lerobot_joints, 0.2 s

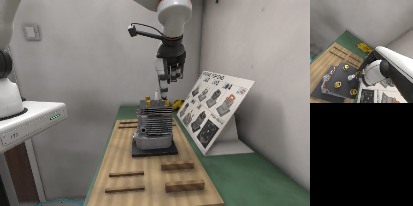R joints -6 30 88 -116 -84 93, 608 187 1011, 1 0 -100, -18 98 0, 2, tips 21 49 177, 22 83 179, 9 62 96, -14 59 85, -31 58 77. Torso joints 549. Base. Camera 686 -410 1144, -18 94 -28, 98 18 -1
{"j1.pos": -5.7, "j2.pos": 29.7, "j3.pos": 87.7, "j4.pos": -116.4, "j5.pos": -83.7, "j6.pos": 93.1, "grip.pos": 2, "thumb_x.pos": 20.9, "thumb_y.pos": 48.9, "thumb_z.pos": 177.1, "index_x.pos": 22.4, "index_y.pos": 83.0, "index_z.pos": 178.9, "middle_x.pos": 9.4, "middle_y.pos": 62.1, "middle_z.pos": 95.6, "ring_x.pos": -14.1, "ring_y.pos": 59.1, "ring_z.pos": 85.0, "little_x.pos": -30.7, "little_y.pos": 57.8, "little_z.pos": 76.9, "t1.pos": 548.5, "forward.pos": 0.0, "left.pos": 0.0, "turn_left.pos": 0.0}

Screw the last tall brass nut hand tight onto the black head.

{"j1.pos": -8.0, "j2.pos": 38.0, "j3.pos": 74.6, "j4.pos": -114.9, "j5.pos": -103.8, "j6.pos": 88.8, "grip.pos": 4, "thumb_x.pos": 20.9, "thumb_y.pos": 45.9, "thumb_z.pos": 176.1, "index_x.pos": 22.4, "index_y.pos": 86.0, "index_z.pos": 177.9, "middle_x.pos": 9.3, "middle_y.pos": 62.0, "middle_z.pos": 95.3, "ring_x.pos": -14.2, "ring_y.pos": 59.2, "ring_z.pos": 84.6, "little_x.pos": -30.2, "little_y.pos": 57.8, "little_z.pos": 76.5, "t1.pos": 548.5, "forward.pos": 0.0, "left.pos": 0.0, "turn_left.pos": 0.0}
